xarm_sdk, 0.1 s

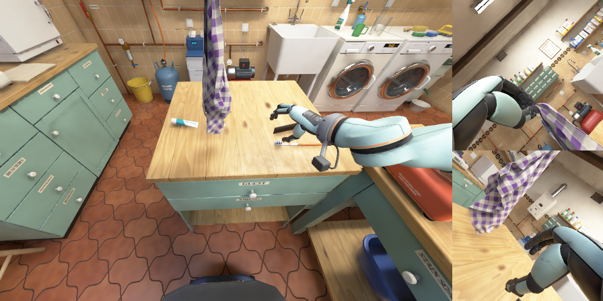R 527 -173 969, 47 25 -85, 75 40 53, 55, tips 13 6 104, 18 74 105, 3 74 105. L 598 16 1241, 70 -14 -70, -69 14 -71, 0, tips 12 -40 102, 19 -49 105, 4 -50 104. Base. Head -3 34. Camera 219 -6 1245, 64 -4 -76, -5 -100 1
right.set_servo_cartesian([527.2, -173.1, 969.2, 147.9, -0.2, 118.3])
right.set_gripper_position(584)
right.move_thumb(12.7, 5.6, 104.4)
right.move_index(17.7, 73.5, 105.2)
right.move_middle(3.5, 73.6, 105.3)
left.set_servo_cartesian([597.7, 15.6, 1240.8, -134.7, 0.2, -101.7])
left.set_gripper_position(0)
left.move_thumb(11.9, -40.0, 101.5)
left.move_index(18.8, -49.1, 104.9)
left.move_middle(3.9, -50.4, 104.2)
base.move(0.0, 0.0, 0.0)
head.move(-3.0, 34.4)

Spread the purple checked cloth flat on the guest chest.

right.set_servo_cartesian([527.2, -173.1, 969.3, 147.9, -0.2, 118.3])
right.set_gripper_position(585)
right.move_thumb(12.5, 6.0, 104.4)
right.move_index(17.6, 73.3, 105.2)
right.move_middle(3.5, 73.8, 105.4)
left.set_servo_cartesian([597.7, 15.7, 1240.8, -134.7, 0.2, -101.7])
left.set_gripper_position(5)
left.move_thumb(15.0, -54.8, 93.7)
left.move_index(17.0, -35.1, 98.8)
left.move_middle(4.2, -44.5, 101.8)
base.move(0.1, 0.1, 0.0)
head.move(-3.0, 34.5)
